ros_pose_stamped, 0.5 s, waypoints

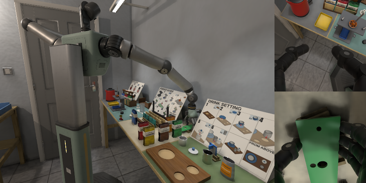R 435 -676 823, -3 -2 -100, -65 -76 3, 55, tips 0 -37 145, 23 36 146, 0 36 146, -23 36 147. L 415 421 1322, 62 -17 -77, -25 -97 0, 36, tips 0 28 145, 23 -102 129, 0 -26 147, -23 -100 132. Base. Camera -624 -772 1296, 86 47 -19, 48 -88 -1
right_pose: {position: {x: 0.4347, y: -0.6759, z: 0.8230}, orientation: {x: 0.938, y: -0.346, z: -0.009, w: 0.013}}
right_gripper: {position: 0.0545}
right_thumb: {thumb_x: 0.0000, thumb_y: -0.0366, thumb_z: 0.1446}
right_index: {index_x: 0.0230, index_y: 0.0356, index_z: 0.1464}
right_middle: {middle_x: 0.0000, middle_y: 0.0356, middle_z: 0.1464}
right_ring: {ring_x: -0.0230, ring_y: 0.0357, ring_z: 0.1466}
left_pose: {position: {x: 0.4149, y: 0.4212, z: 1.3217}, orientation: {x: 0.933, y: -0.120, z: 0.337, w: 0.046}}
left_gripper: {position: 0.0360}
left_thumb: {thumb_x: 0.0000, thumb_y: 0.0278, thumb_z: 0.1450}
left_index: {index_x: 0.0230, index_y: -0.1023, index_z: 0.1294}
left_middle: {middle_x: 0.0000, middle_y: -0.0259, middle_z: 0.1466}
left_ring: {ring_x: -0.0230, ring_y: -0.0999, ring_z: 0.1316}
base: {forward: 0.0000, left: 0.0000, turn_left: 0.000}

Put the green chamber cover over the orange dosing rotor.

right_pose: {position: {x: 0.4345, y: -0.6760, z: 0.8230}, orientation: {x: 0.938, y: -0.346, z: -0.009, w: 0.013}}
right_gripper: {position: 0.0407}
right_thumb: {thumb_x: 0.0000, thumb_y: -0.0320, thumb_z: 0.1446}
right_index: {index_x: 0.0230, index_y: 0.0298, index_z: 0.1463}
right_middle: {middle_x: 0.0000, middle_y: 0.0291, middle_z: 0.1463}
right_ring: {ring_x: -0.0230, ring_y: 0.0300, ring_z: 0.1463}
left_pose: {position: {x: 0.4146, y: 0.4212, z: 1.3217}, orientation: {x: 0.933, y: -0.120, z: 0.337, w: 0.046}}
left_thumb: {thumb_x: 0.0000, thumb_y: 0.0276, thumb_z: 0.1450}
left_index: {index_x: 0.0230, index_y: -0.1028, index_z: 0.1291}
left_middle: {middle_x: 0.0000, middle_y: -0.0259, middle_z: 0.1465}
left_ring: {ring_x: -0.0230, ring_y: -0.1026, ring_z: 0.1289}
base: {forward: 0.0001, left: 0.0001, turn_left: 0.000}
